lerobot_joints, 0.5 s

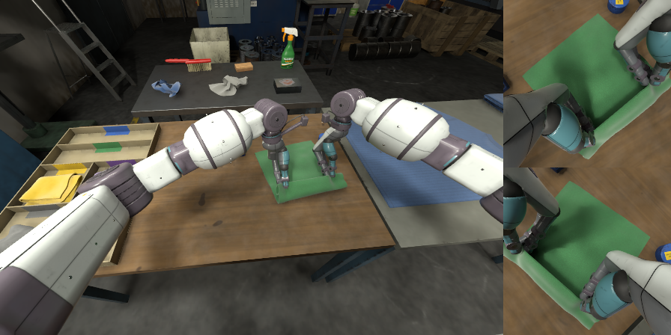R joints 78 53 -59 92 79 -100 17, 615 -343 843, -75 -12 -65, 60 27 -75, 0, tips 21 46 154, 29 64 155, 6 61 154. L joints 84 13 -70 88 73 -96 71, 587 -165 844, -75 -13 -65, -66 7 75, 0, tips 21 -42 154, 30 -60 154, 6 -60 153. Torso joints 454. Base. Head -6 50. Camera 205 -7 1406, 63 -6 -77, -10 -100 0
{"right_j1.pos": 78.1, "right_j2.pos": 53.1, "right_j3.pos": -58.5, "right_j4.pos": 91.6, "right_j5.pos": 79.4, "right_j6.pos": -99.8, "right_j7.pos": 16.9, "right_grip.pos": 0, "right_thumb_x.pos": 20.9, "right_thumb_y.pos": 46.4, "right_thumb_z.pos": 153.7, "right_index_x.pos": 29.1, "right_index_y.pos": 63.5, "right_index_z.pos": 155.2, "right_middle_x.pos": 6.0, "right_middle_y.pos": 60.5, "right_middle_z.pos": 154.1, "left_j1.pos": 84.2, "left_j2.pos": 12.8, "left_j3.pos": -70.2, "left_j4.pos": 88.1, "left_j5.pos": 72.8, "left_j6.pos": -96.1, "left_j7.pos": 71.1, "left_grip.pos": 0, "left_thumb_x.pos": 21.1, "left_thumb_y.pos": -42.3, "left_thumb_z.pos": 154.5, "left_index_x.pos": 30.2, "left_index_y.pos": -60.1, "left_index_z.pos": 154.1, "left_middle_x.pos": 6.2, "left_middle_y.pos": -60.2, "left_middle_z.pos": 152.6, "t1.pos": 454.3, "forward.pos": 0.0, "left.pos": 0.0, "turn_left.pos": 0.0, "pan.pos": -5.7, "tilt.pos": 50.5}

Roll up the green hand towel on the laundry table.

{"right_j1.pos": 79.0, "right_j2.pos": 51.0, "right_j3.pos": -59.6, "right_j4.pos": 88.2, "right_j5.pos": 79.6, "right_j6.pos": -102.5, "right_j7.pos": 15.7, "right_grip.pos": 0, "right_thumb_x.pos": 24.4, "right_thumb_y.pos": 77.1, "right_thumb_z.pos": 141.1, "right_index_x.pos": 28.6, "right_index_y.pos": 41.8, "right_index_z.pos": 145.6, "right_middle_x.pos": 6.8, "right_middle_y.pos": 51.2, "right_middle_z.pos": 149.0, "left_j1.pos": 83.9, "left_j2.pos": 12.0, "left_j3.pos": -69.6, "left_j4.pos": 84.7, "left_j5.pos": 75.0, "left_j6.pos": -96.7, "left_j7.pos": 69.0, "left_grip.pos": 0, "left_thumb_x.pos": 24.6, "left_thumb_y.pos": -76.3, "left_thumb_z.pos": 141.3, "left_index_x.pos": 28.8, "left_index_y.pos": -41.9, "left_index_z.pos": 146.0, "left_middle_x.pos": 6.5, "left_middle_y.pos": -54.3, "left_middle_z.pos": 149.9, "t1.pos": 454.3, "forward.pos": -0.1, "left.pos": 0.0, "turn_left.pos": 0.0, "pan.pos": -5.7, "tilt.pos": 50.4}
